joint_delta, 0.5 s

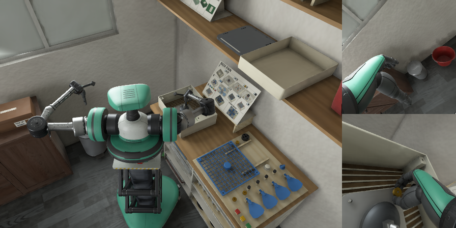R joints 82 53 -106 78 51 -37 60, 603 -332 813, 0 0 -100, 99 -15 0, 22, tips 15 28 124, 24 64 126, 7 64 126, -10 40 67, -21 40 59. L joints 65 113 -49 136 77 -69 58, 366 405 1095, 0 0 -100, -91 -42 0, 96, tips 15 12 123, 21 -106 124, 4 -106 125, -13 -107 122, -28 -104 102. Torso joints 290. Base. Camera -839 -222 2271, 67 1 -74, 1 -100 -1

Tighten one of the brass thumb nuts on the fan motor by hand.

R470337556370472117996480t503531488i497483494m499484493r500500495l501500496 L499500499502497501502500 T501 B500500500
